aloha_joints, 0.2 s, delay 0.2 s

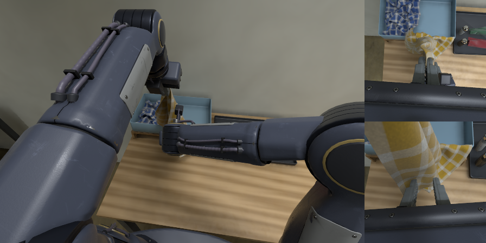R joints -46 33 6 107 -68 45 88, 446 85 236, 64 10 -77, 14 -99 0, 28. L joints -99 35 -101 87 15 69 -3, 450 120 443, 50 -2 -86, -3 -100 0, 2. Torso joints 569. Base. Head 8 45. Camera 52 12 726, 70 10 -71, 14 -99 0
[-1.736, 0.603, -1.760, 1.511, 0.269, 1.205, -0.049, 0.02, -0.802, 0.575, 0.113, 1.863, -1.188, 0.778, 1.542, 0.26, 0.569, 0.000, 0.000, 0.000, 0.141, 0.786]

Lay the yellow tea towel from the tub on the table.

[-1.736, 0.603, -1.760, 1.514, 0.269, 1.206, -0.049, 0.00, -0.801, 0.576, 0.115, 1.859, -1.183, 0.783, 1.534, 0.36, 0.569, 0.000, 0.000, 0.000, 0.140, 0.786]
